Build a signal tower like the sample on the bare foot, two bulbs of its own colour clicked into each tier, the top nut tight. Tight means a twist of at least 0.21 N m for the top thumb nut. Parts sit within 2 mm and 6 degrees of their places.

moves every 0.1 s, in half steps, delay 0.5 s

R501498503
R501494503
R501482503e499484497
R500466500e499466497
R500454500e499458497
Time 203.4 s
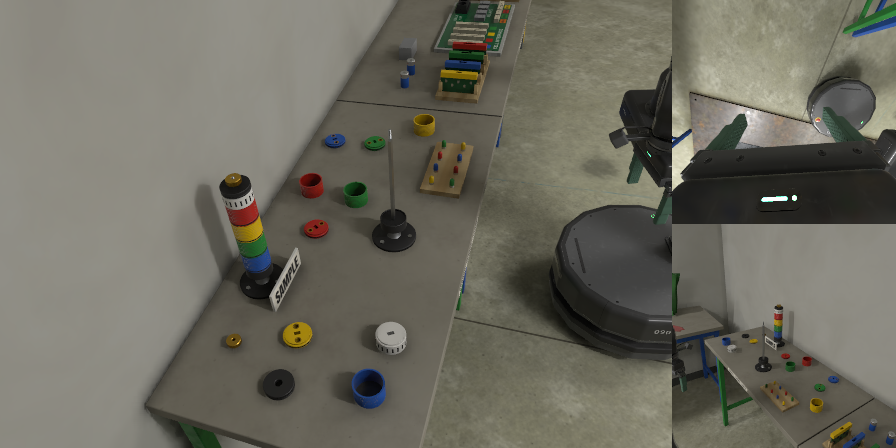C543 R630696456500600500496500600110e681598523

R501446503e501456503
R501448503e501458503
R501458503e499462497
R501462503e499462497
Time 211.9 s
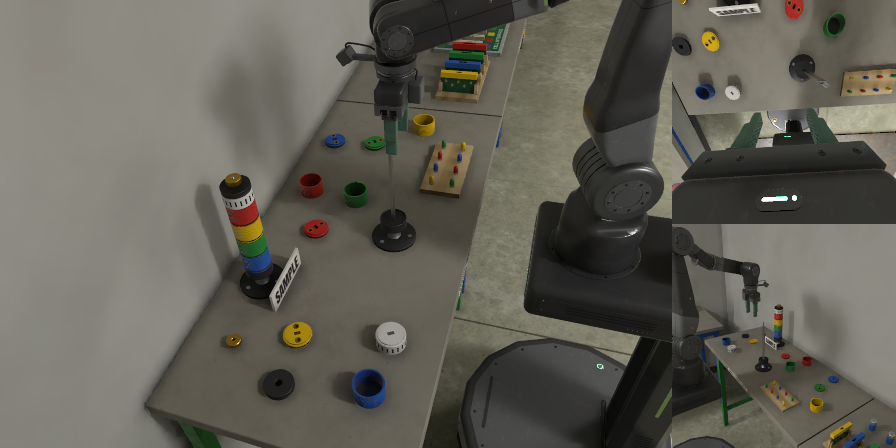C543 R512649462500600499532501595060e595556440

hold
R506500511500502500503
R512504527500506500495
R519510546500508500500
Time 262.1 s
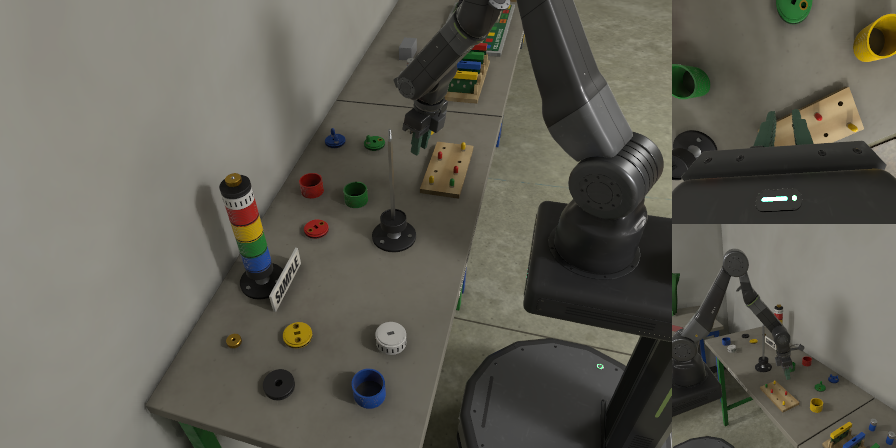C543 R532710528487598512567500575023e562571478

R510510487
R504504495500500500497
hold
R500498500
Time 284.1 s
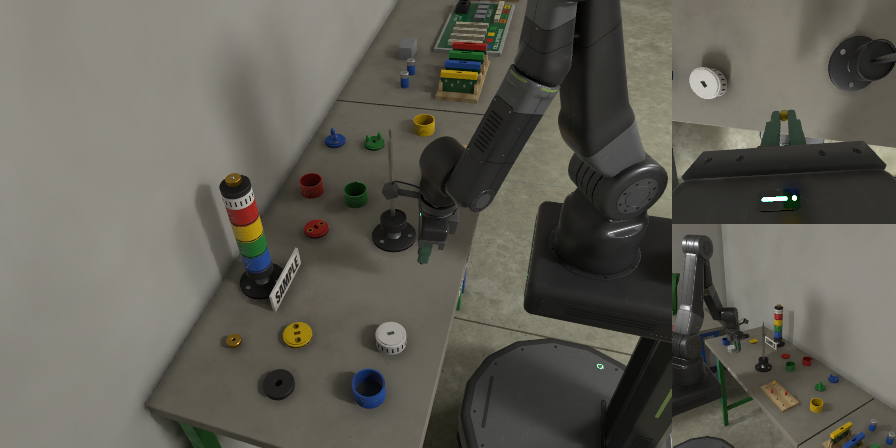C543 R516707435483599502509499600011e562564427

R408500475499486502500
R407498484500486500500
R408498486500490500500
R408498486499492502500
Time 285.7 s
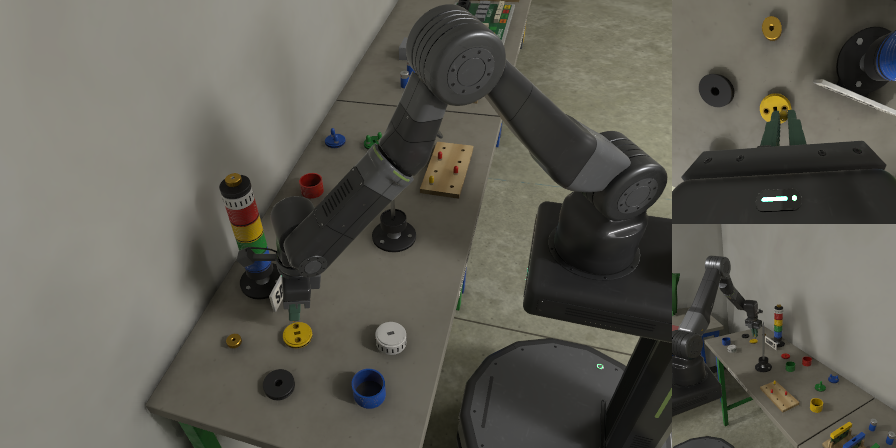C543 R456717415483599498488500599011e528589417

R502498501
hold
hold
hold
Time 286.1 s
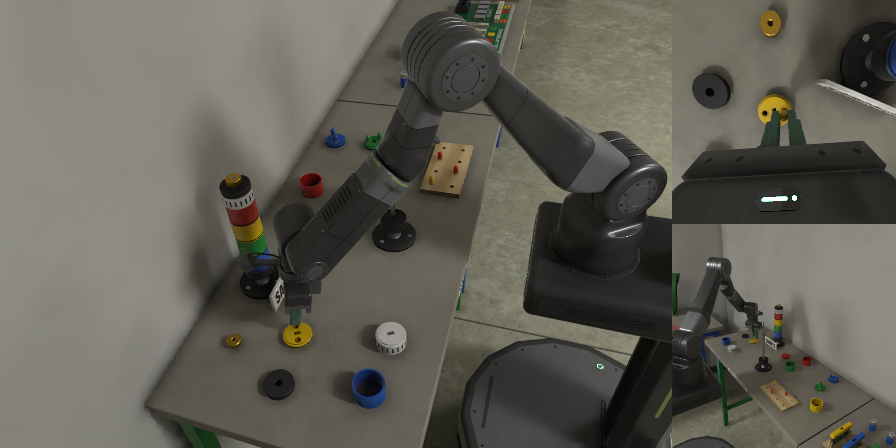C543 R457719415483599498488500599011e527591417

R503498503
hold
hold
hold
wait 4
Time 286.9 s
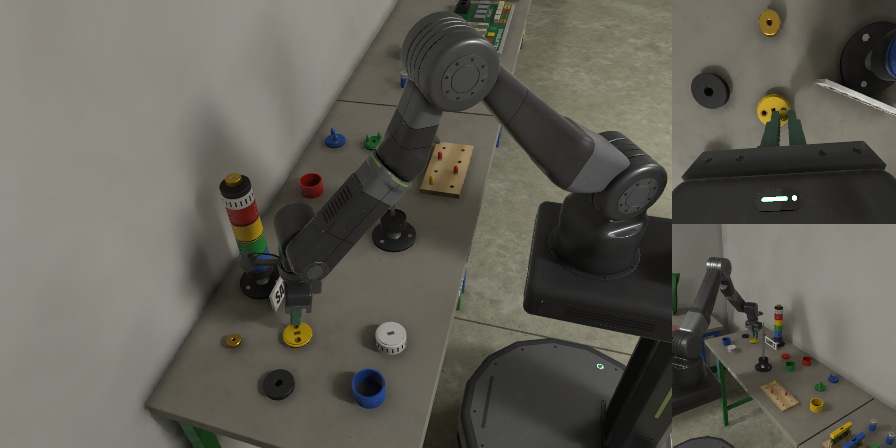C543 R457719415483599498488500599011e527591417

hold
R502500501
R502502501
R500504500
R500504500
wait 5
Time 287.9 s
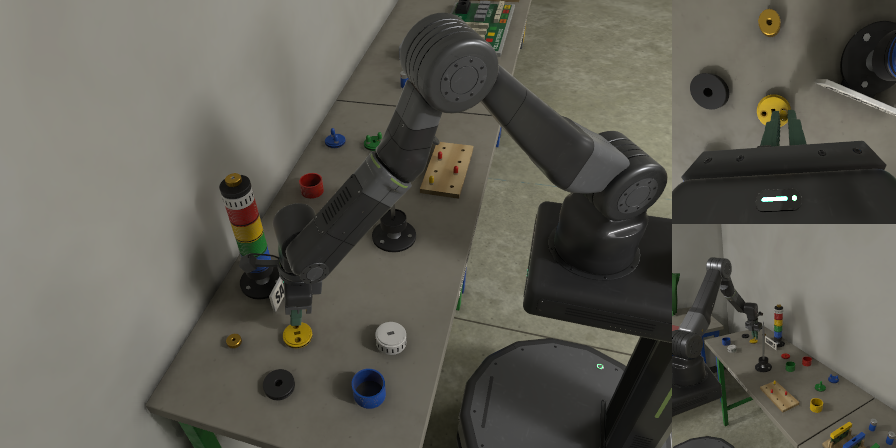C543 R456720415483599498488500599011e526591417

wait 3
R502500501
R503502499
R503502499
R502502501
R502504501
R504504502
R504504502
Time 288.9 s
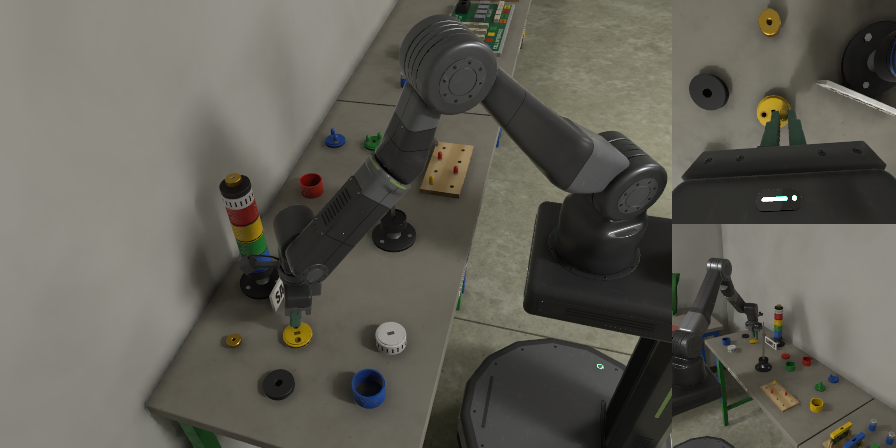C543 R456721415483599498488500599011e526592417

hold
hold
hold
hold
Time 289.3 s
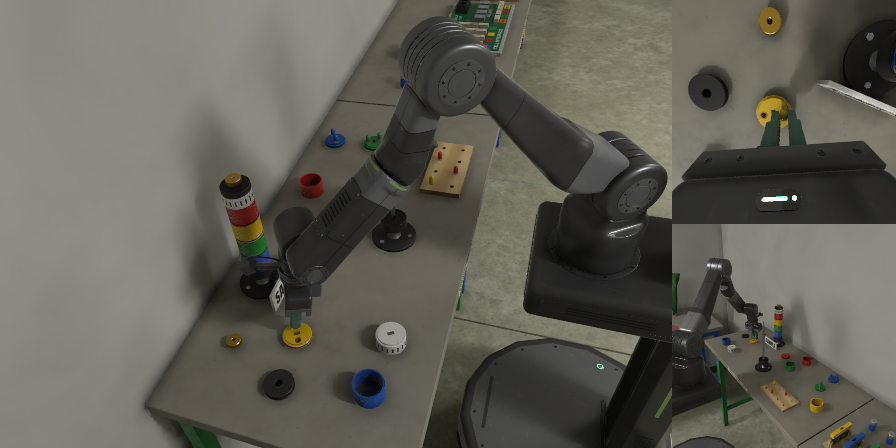C543 R456721415483599498488500599011e525592417

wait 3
R504504502
R504506502
R504508502
R504510502
R504510502
R504510502
R504512502
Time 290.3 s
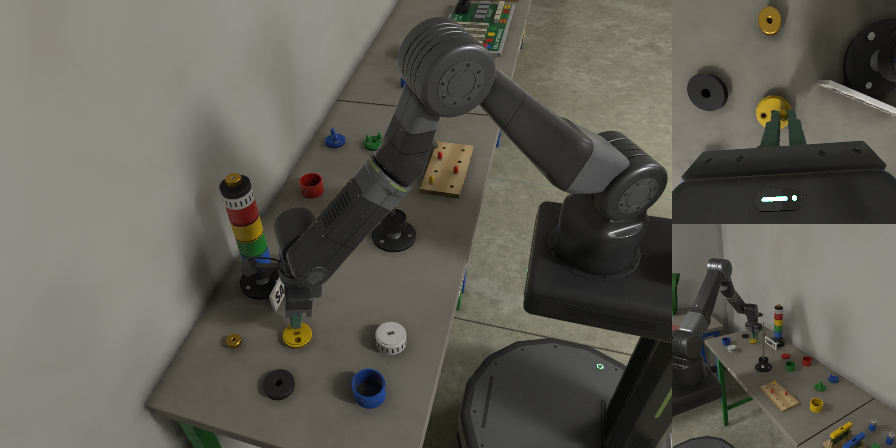C543 R456722415483598498487500599011e525592417

R504514500
hold
hold
hold
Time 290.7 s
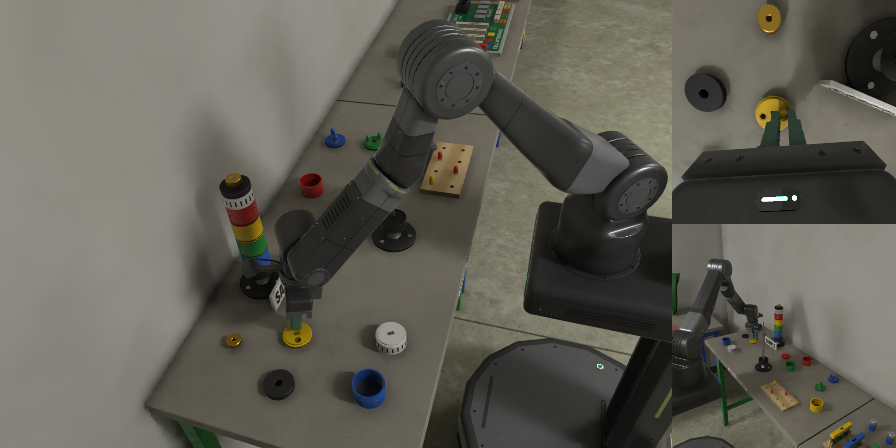C543 R456723415482598498487500599011e525593417

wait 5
R504510502
R504506502
R504502502
R504500502
R504498502
R504496502
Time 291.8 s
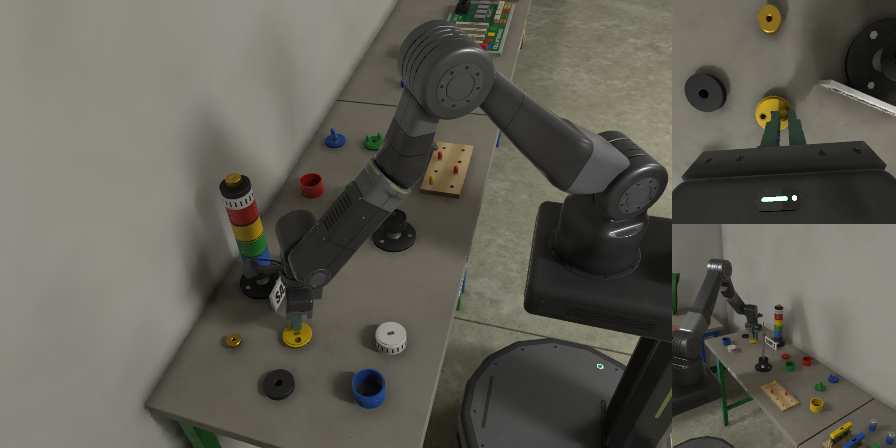C543 R456723415482598498487500599011e525593416

hold
R502496501
hold
hold
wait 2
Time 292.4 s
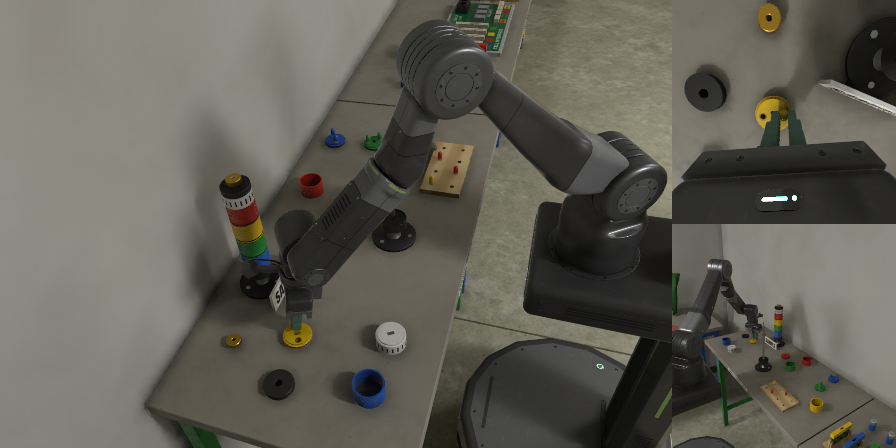C543 R456723415483599498488500599011e525593417

R504500502
R502502501
R502502501500500500514
R502502501500500500508
hold
R502500501
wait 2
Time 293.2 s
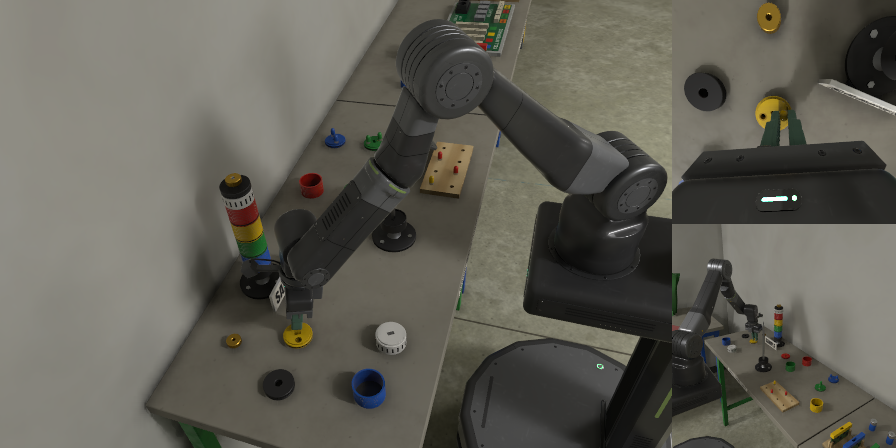C543 R456723415483599498488500599011e525593417

hold
hold
R502486501
R503470503
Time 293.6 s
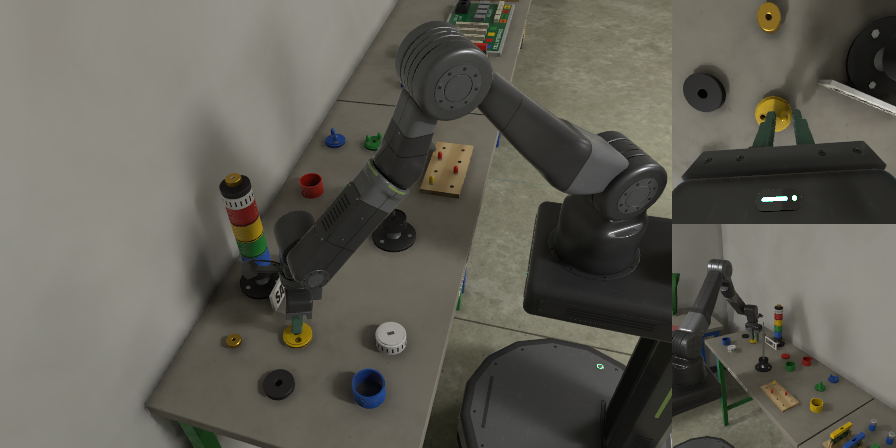C543 R456723415483599498488500599019e525593416

R511454516
R522446529
R547450533
R568462529500502500504
R584472517500504500500
